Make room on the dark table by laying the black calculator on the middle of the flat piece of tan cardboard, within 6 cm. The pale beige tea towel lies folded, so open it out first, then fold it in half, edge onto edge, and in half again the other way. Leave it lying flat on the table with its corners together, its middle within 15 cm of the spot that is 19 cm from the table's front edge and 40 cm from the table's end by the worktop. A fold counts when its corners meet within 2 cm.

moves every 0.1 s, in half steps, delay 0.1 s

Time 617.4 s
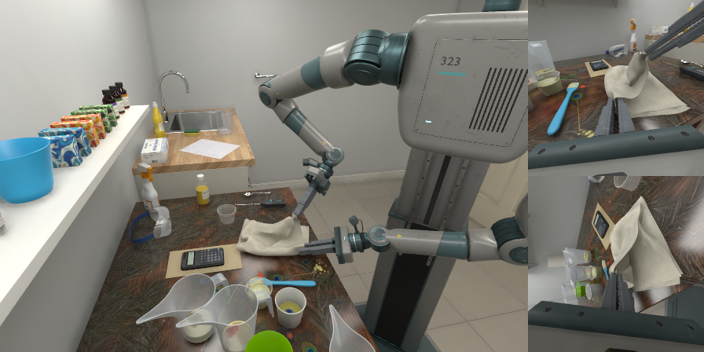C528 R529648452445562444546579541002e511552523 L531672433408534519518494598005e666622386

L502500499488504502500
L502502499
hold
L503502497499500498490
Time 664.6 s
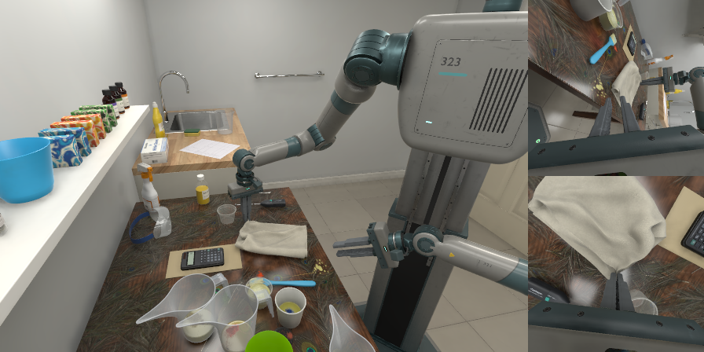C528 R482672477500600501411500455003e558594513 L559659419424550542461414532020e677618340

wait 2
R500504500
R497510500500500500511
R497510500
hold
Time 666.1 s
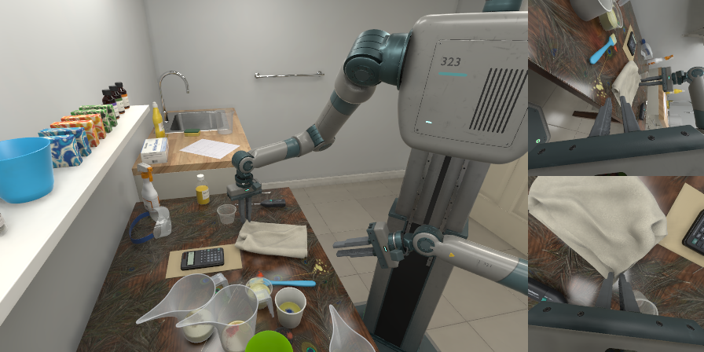C528 R481673477500600501411500455014e558595513 L559659419424550542461414532020e677618340

R498492491
R498494494500500500494
hold
R500498497500500500495
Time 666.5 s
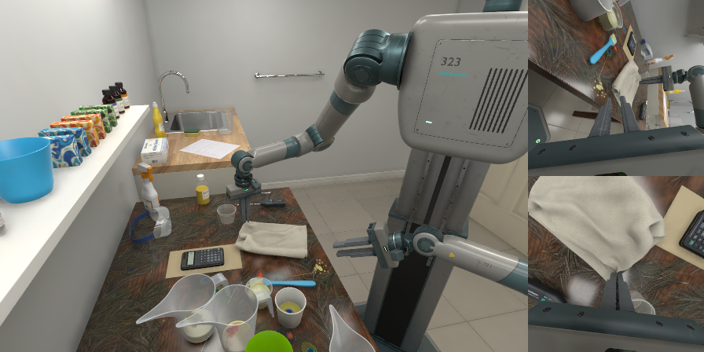C528 R481673476500600500411500455003e557595512 L559659419424550542461414532020e677618340

hold
R500498500
R501496504
R499492508
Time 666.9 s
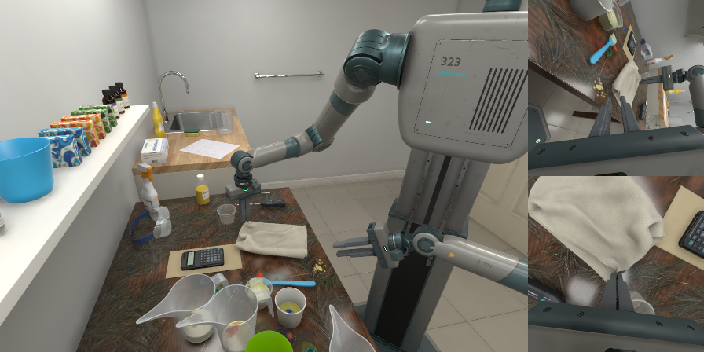C528 R481673476500600500411500455002e557595512 L559659419424550542461414532020e677618340

R499490511
R499490511
R501492507
hold
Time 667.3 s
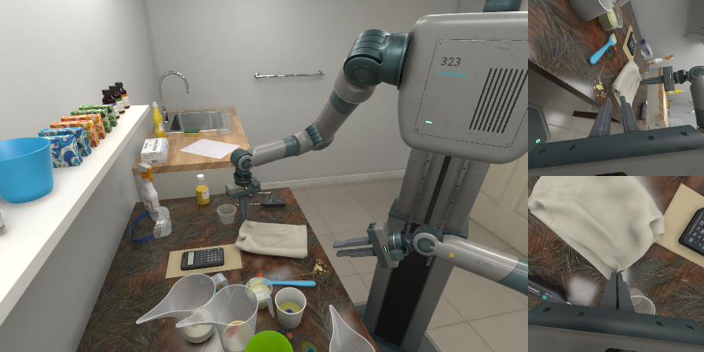C528 R480671478500600500411500455002e556594513 L559659419424550542461414532020e677618340

hold
hold
R502500509513500502500
R501500517528500505500e489506491
R500502521541500508500
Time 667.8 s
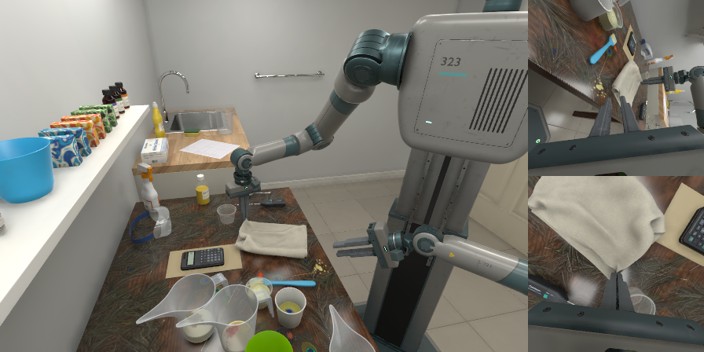C528 R480671478500600502411501455002e556594514 L559659419424550542461414532020e677618340

R500500518541500508500
R502498514529500507500
R501498507515500503500
hold
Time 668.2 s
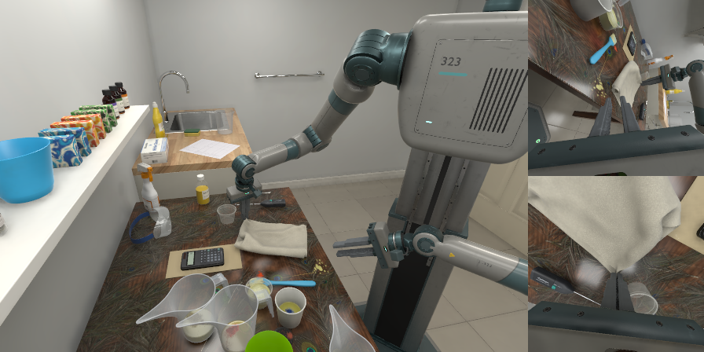C528 R480672481495597524410506456002e554595511 L559659419424550542461414532020e677618340

R501498502
hold
hold
hold
R502500506510500502500
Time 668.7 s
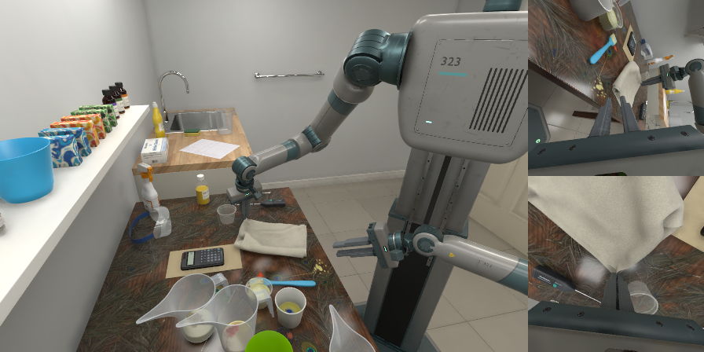C528 R480672482495596526410507456002e553595511 L559659419424550542461414532020e677618340

R502502512517500504514
R502502512517500504500
R501498507
hold
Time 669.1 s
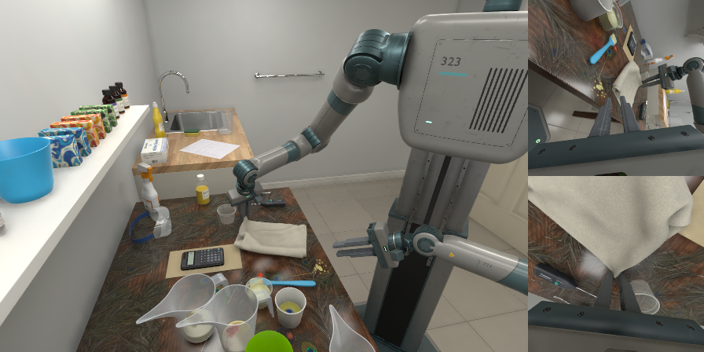C528 R480672483493594533410509457016e552596511 L559659419424550542461414532020e677618340

hold
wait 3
R501482502494500500500
R504466502487502498509
R514456501482506497500
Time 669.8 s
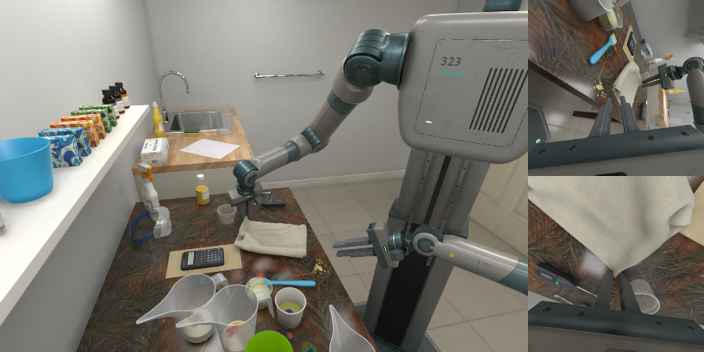C528 R480672484493594534410509457016e552595511 L559659419424550542461414532020e677618340

R527460495480514498520
R543468490482524500500e551508499
R557476484480532501519
R567482480480538501500
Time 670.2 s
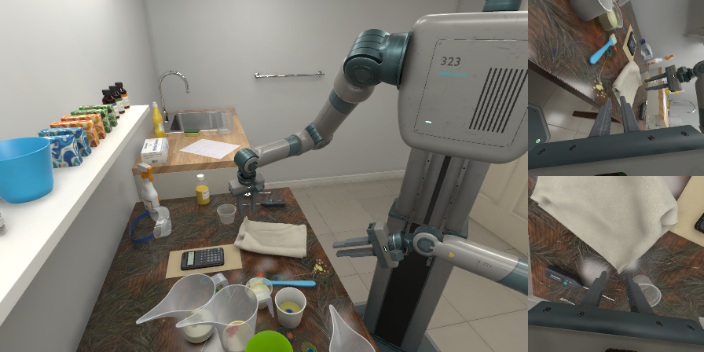C528 R483665483496597523407505462044e557594514 L559659419424550542461414532020e677618340

R569484479480540501519
R569482479483540501500
R569482479483540501518
R569482479483540501500e583520472
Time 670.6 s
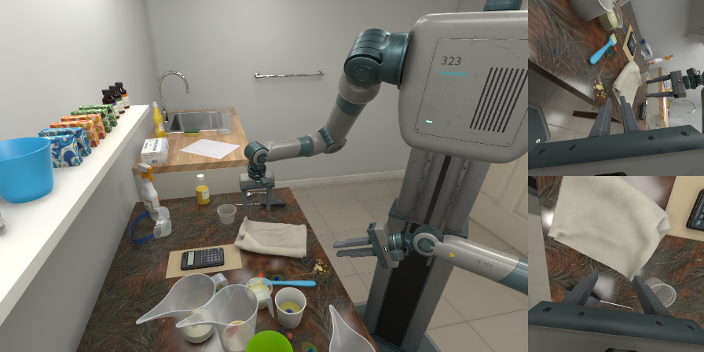C528 R493662480499599513402501481082e570597511 L559659419424550542461414532020e677618340

R564484480482538500500e581518469
R545488485487526500500
hold
hold
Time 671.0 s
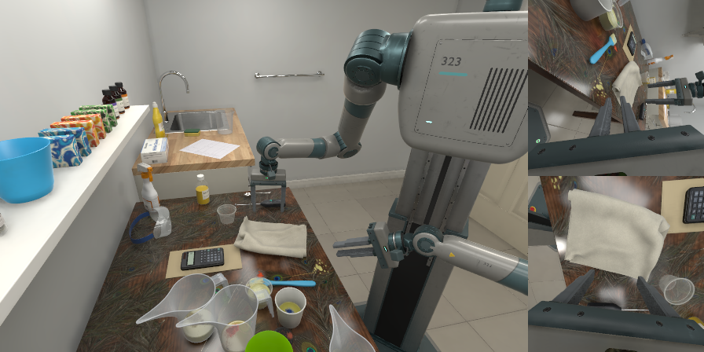C528 R504659477500600502400500505100e584600506 L559659419424550542461414532020e677618340

hold
hold
hold
R511530488500508500508
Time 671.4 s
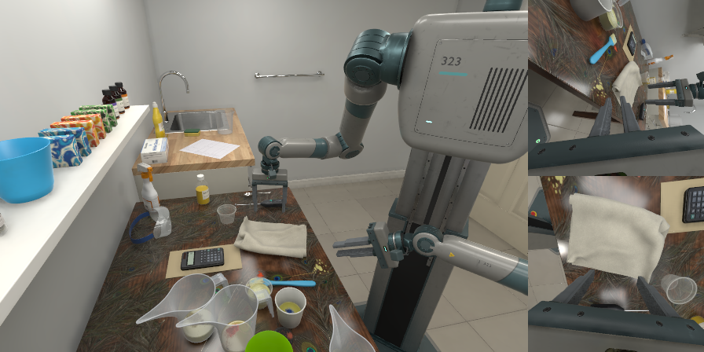C528 R506659476500600501400500508100e585600505 L559659419424550542461414532020e677618340

R518558477500514500510
R519572473500516500500
R513560478
R507544489498506501500
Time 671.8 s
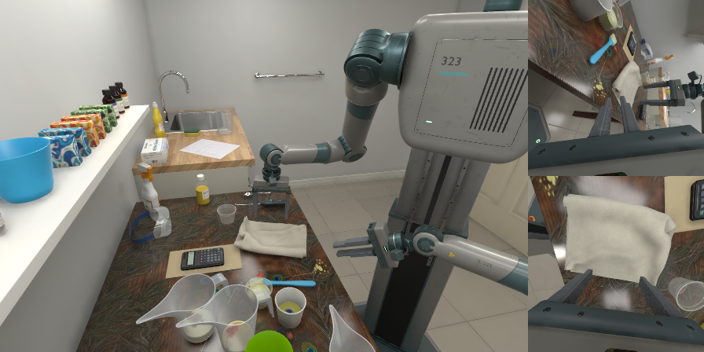C528 R508665474501600501401500513110e587603501 L559659419424550542461414532020e677618340

R505534496e511510483
R503528500
R502524499
R502516499
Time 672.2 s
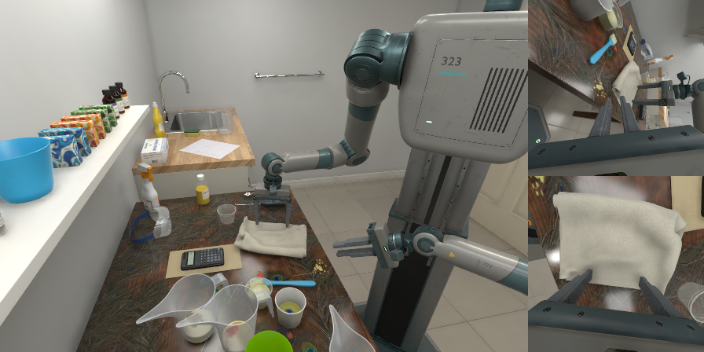C528 R509674472500600500401500517110e589605498 L559659419424550542461414532020e677618340

hold
hold
hold
R501500507
R500498516
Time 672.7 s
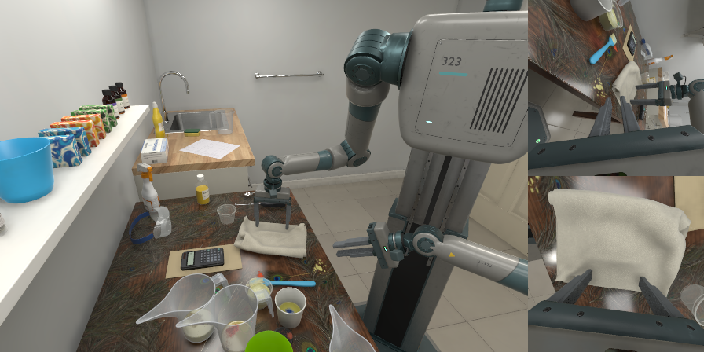C528 R509676472500600500401500517110e589605497 L559659419424550542461414532020e677618340

R500498521
R500498521
R500500521
R501500520
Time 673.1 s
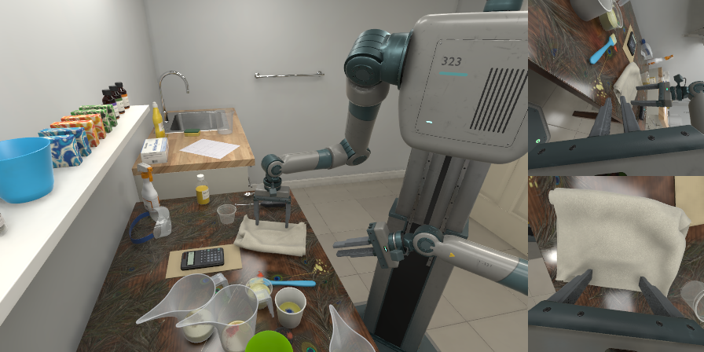C528 R508676475500600500401500517110e589604499 L559659419424550542461414532020e677618340

R503500516
R502498509
hold
hold
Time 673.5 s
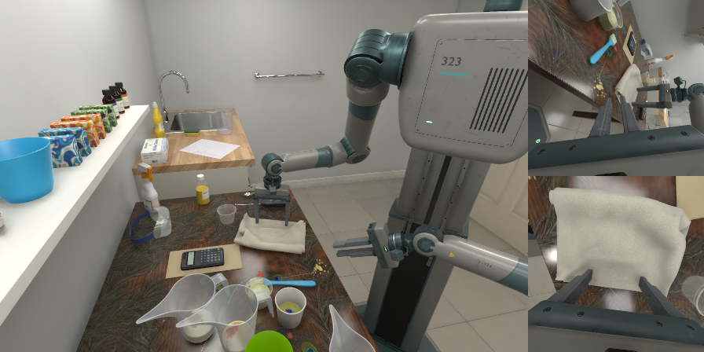C528 R508676478500600500401500517110e590603500 L559659419424550542461414532020e677618340

hold
R501500507
R499500514
R500500521
R498498523
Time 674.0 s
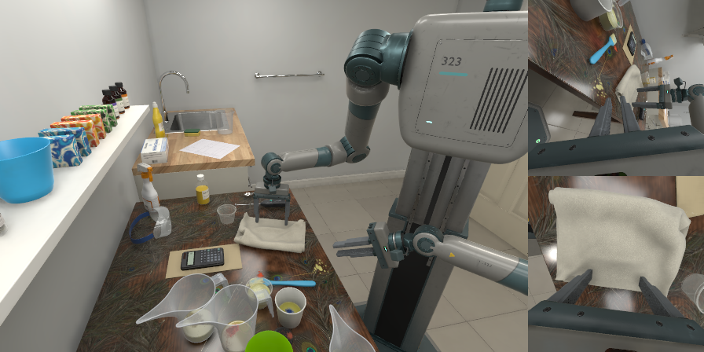C528 R508676479500600500401500517110e590602501 L559659419424550542461414532020e677618340

R499498524
R498498523
R500500516
R501498507
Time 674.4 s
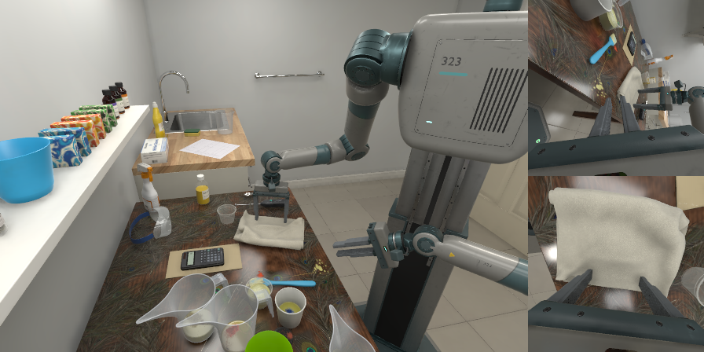C528 R508676483500600500401500517110e590601503 L559659419424550542461414532020e677618340

R501484502
R503468500e503496503
R504450505e503492510
R505438509e503486516
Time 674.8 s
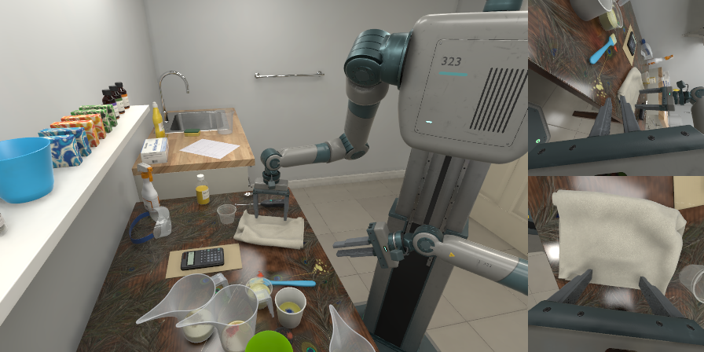C528 R508674484500600500401500517110e590600504 L559659419424550542461414532020e677618340

R505424519e500478528
R507414523e500472534
R506408529e499468540
R508412528e497468537
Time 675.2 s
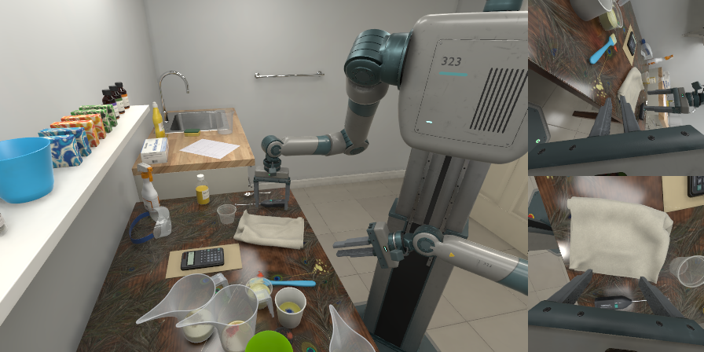C528 R508660487500600500401500517110e590597508 L559659419424550542461414532020e677618340

R507438520
R505468509
hold
hold
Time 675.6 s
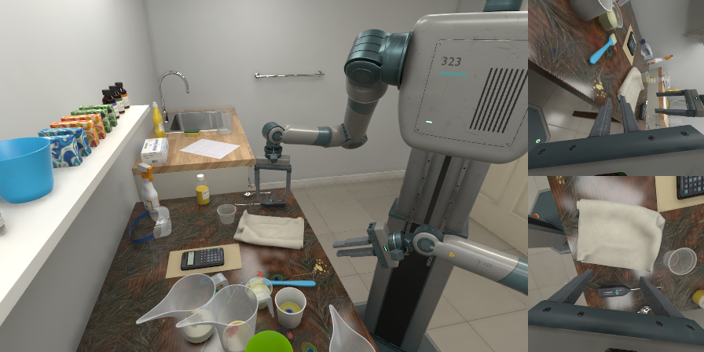C528 R509650490500600500401500517110e590593513 L559659419424550542461414532020e677618340

hold
R521522490
R541546481
R559564474
R559564471
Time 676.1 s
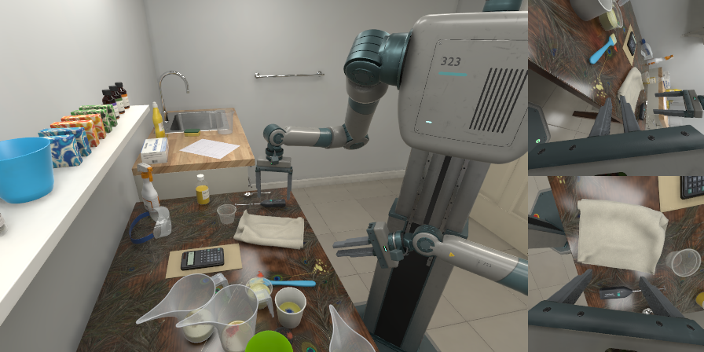C528 R512654489500600500401500517110e593593511 L559659419424550542461414532020e677618340

R552560475e554510462
R543554480e544510465
R530544485e531510471
R519536492
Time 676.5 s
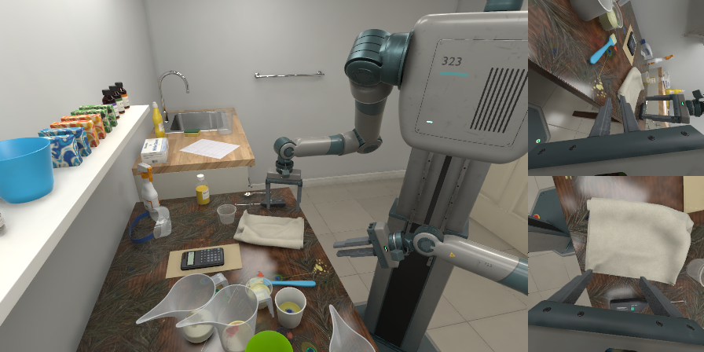C528 R521665485500600500401500517110e603595505 L559659419424550542461414532020e677618340

R509528495
R506526498
R502524499
R502524499
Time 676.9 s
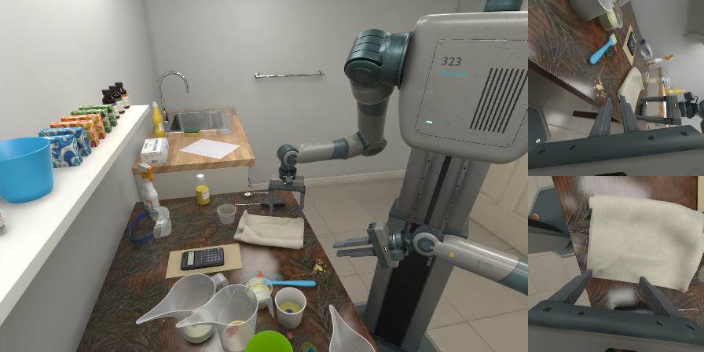C528 R523670484500600500401500517110e605596502 L559659419424550542461414532020e677618340

R502522499
R503522500
R500514500
hold
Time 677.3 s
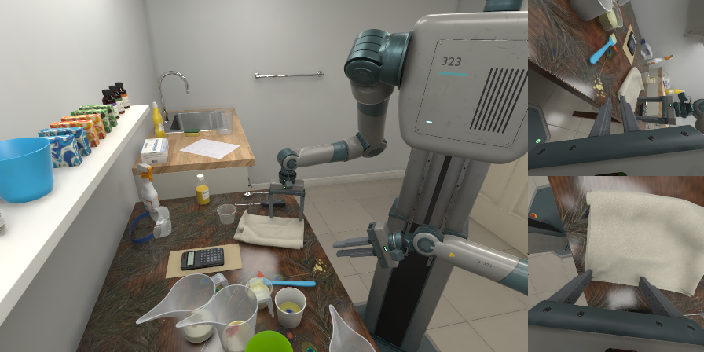C528 R523675484500600500401500517110e605597501 L559659419424550542461414532020e677618340

hold
hold
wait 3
R502490499
R502478499
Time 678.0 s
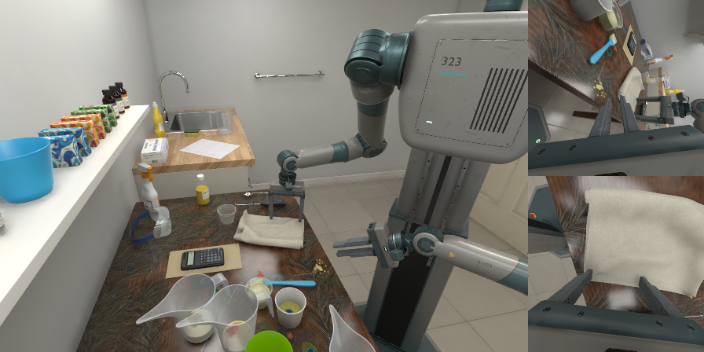C528 R523676484500600500401500517110e605597501 L559659419424550542461414532020e677618340

R496466498
R486458496e486500509
R472450492e471504509
R464446488
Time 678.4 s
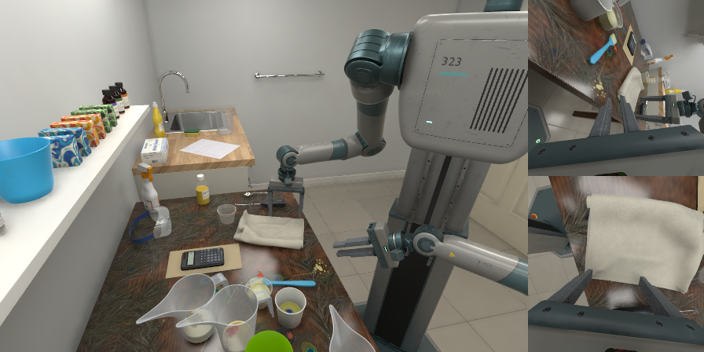C528 R522671483500600500401500517110e604596503 L559659419424550542461414532020e677618340

R471458490
hold
hold
R502498499
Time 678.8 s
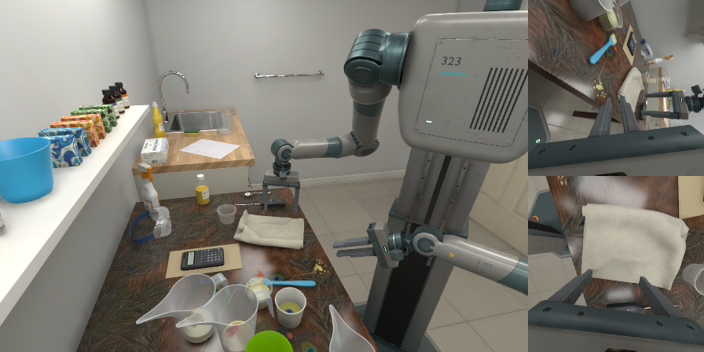C528 R517664482500600500401500517110e599597504 L559659419424550542461414532020e677618340

hold
R496498495
R469498476
R439496455
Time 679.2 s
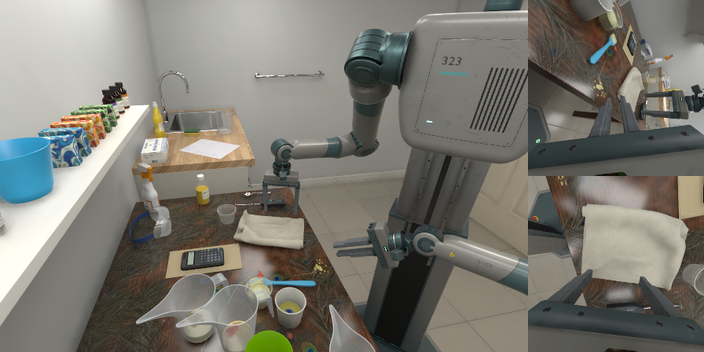C528 R517664481500600500401500517110e599597504 L559659419424550542461414532020e677618340

R416494437e400546474
R408492434e394546467
R415494436e399540464
R425498445e410530468
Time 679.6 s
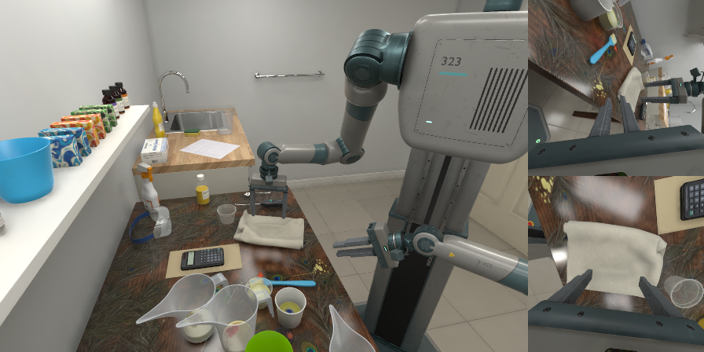C528 R503663471500600500401500517110e584604501 L559659419424550542461414532020e677618340

R441504455e431524471
R456510466
R472516476
R484522487
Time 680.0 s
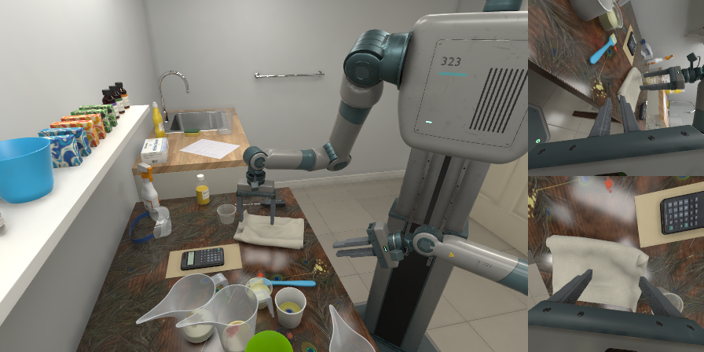C528 R493664464501600500401501517110e571608495 L559659419424550542461414532020e677618340

R494526492
R499528498
R503528500501500502500
R503528500
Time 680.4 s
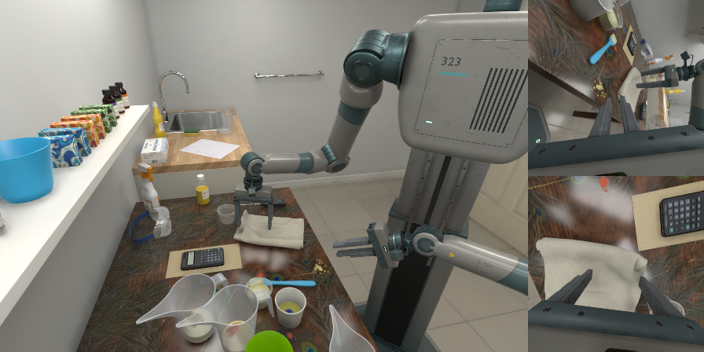C528 R491670463500600500401500517110e569609494 L559659419424550542461414532020e677618340

R503530500
R502528499
R503518500
R503508500
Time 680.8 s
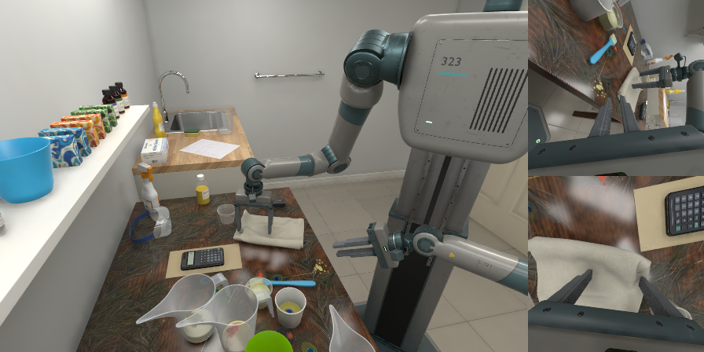C528 R491675463500600501401500517110e570610493 L559659419424550542461414532020e677618340

hold
R503496500
R503484500
R503470503
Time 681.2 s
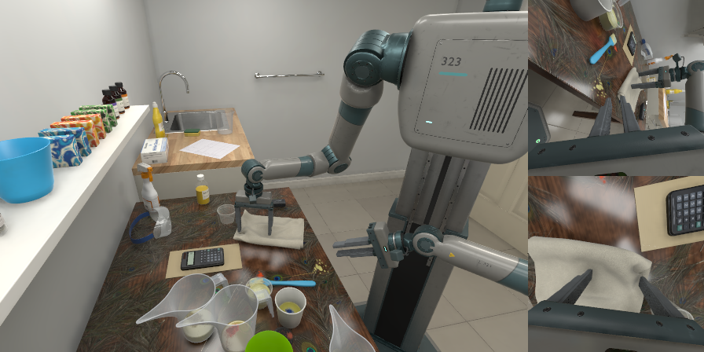C528 R491675463500600501401500517110e570610493 L559659419424550542461414532020e677618340

R504456515e500492513
R507448530e505486522
R511442551e510478533
R512440561e512474542
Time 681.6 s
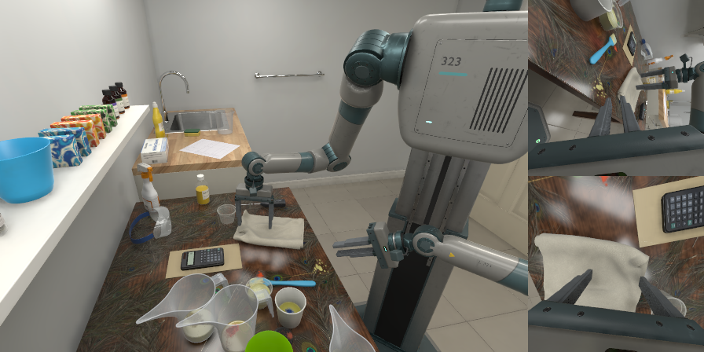C528 R491668466500600501401500517110e570609495 L559659419424550542461414532020e677618340

R510456549
hold
hold
hold
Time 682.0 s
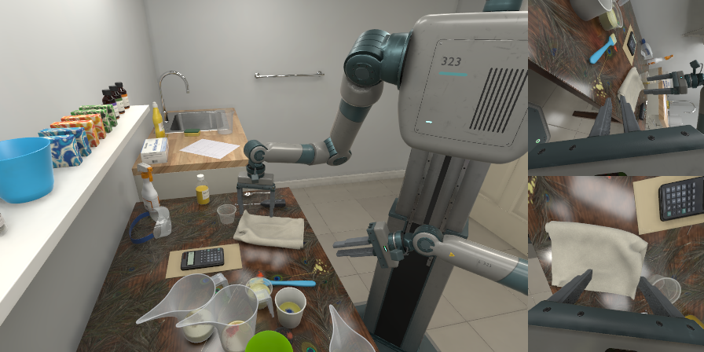C528 R493662473500600500401500517110e572605500 L559659420424550542461414532020e677618340

hold
R510504536
R515510571
R521516590
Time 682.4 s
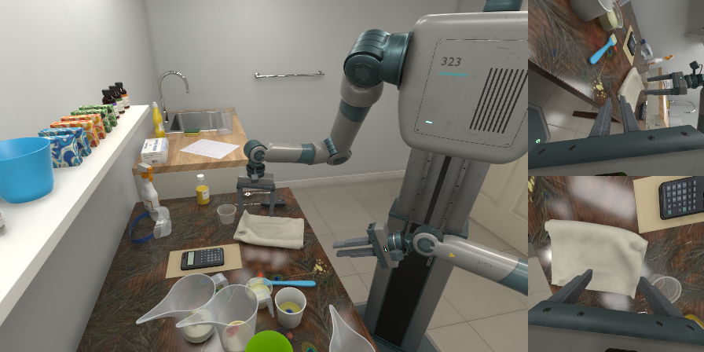C528 R493662476500600501401500517110e572605501 L559659419424550542461414532020e677618340

R519518578
R513522552e522488513
R506524529e513498500
R502528509
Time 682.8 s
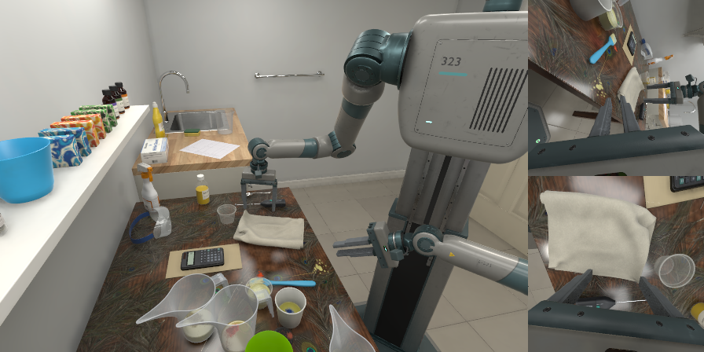C528 R496665488500600500401500517110e578600507 L559659420424550542461414532020e677618340

R501530502
R503530500
R503528500
R503528500
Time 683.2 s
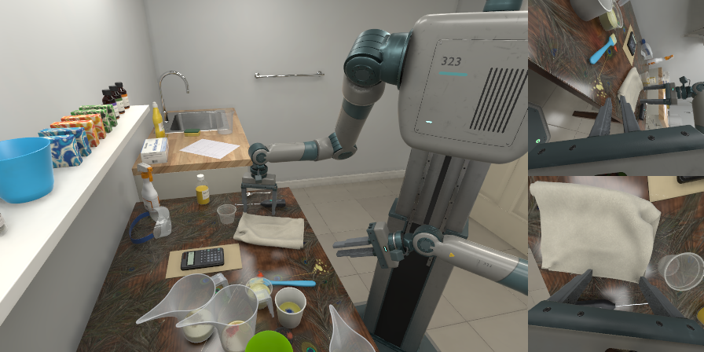C528 R496671489500600500401500517110e579601505 L559659419424550542461414532020e677618340

R502526499
R502518499
R502508499
hold
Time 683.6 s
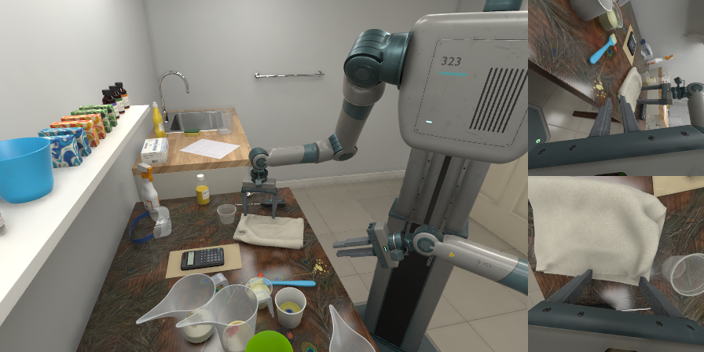C528 R496676489500600500401500517110e579602504 L559659419424550542461414532020e677618340

R502496499
R502484499
R503472497
R505458490
